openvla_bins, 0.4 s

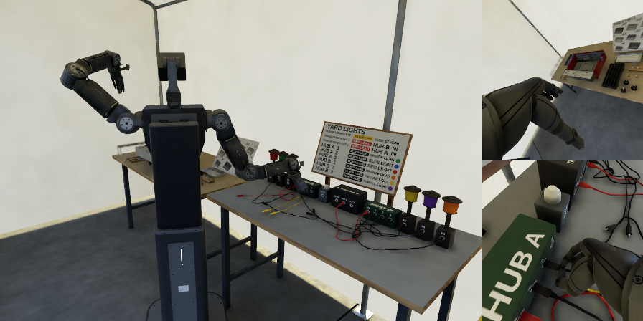R 361 184 1905, 12 63 77, 52 62 -59, 0, tips 13 33 90, 16 48 91, 6 38 52, -9 36 47, -18 35 43. L -676 -390 1818, 0 96 28, 17 28 -95, 81, tips 13 10 103, 18 -89 104, 3 -90 105, -11 -90 102, -24 -88 86. Base. Camera 1570, 0 -96 -28

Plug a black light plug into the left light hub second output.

124 128 124 128 128 128 0 128 128 128 128 128 128 128 128 128 128 128 128 128 128 128 130 128 129 128 128 128 255 128 128 128 128 128 128 128 128 128 128 128 128 128 128 128 128 128 128
